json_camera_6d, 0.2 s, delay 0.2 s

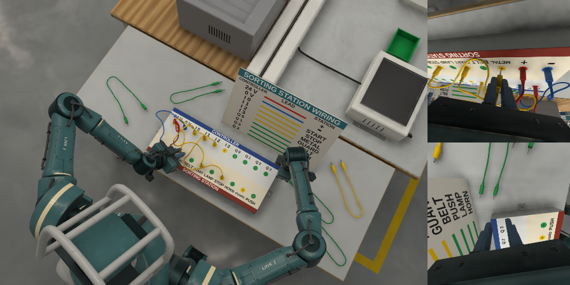R 258 103 1427, -1 28 96, -41 87 -26, 29. L -128 39 1468, 50 -16 85, -62 -75 22, 11. Base. Camera 1511, 1 -28 -96
{"right": {"position": [0.258, 0.103, 1.427], "rotation": [0.911, 0.399, -0.107, -0.413, 0.873, -0.261], "gripper": 0.029}, "left": {"position": [-0.128, 0.039, 1.468], "rotation": [-0.606, 0.638, 0.475, -0.619, -0.753, 0.223], "gripper": 0.011}, "base": [0.000, 0.000, 0.000]}

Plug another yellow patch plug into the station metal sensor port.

{"right": {"position": [0.266, 0.106, 1.425], "rotation": [0.911, 0.398, -0.109, -0.412, 0.873, -0.261], "gripper": 0.029}, "left": {"position": [-0.129, 0.038, 1.469], "rotation": [-0.605, 0.639, 0.475, -0.619, -0.753, 0.223], "gripper": 0.000}, "base": [0.000, 0.000, 0.000]}
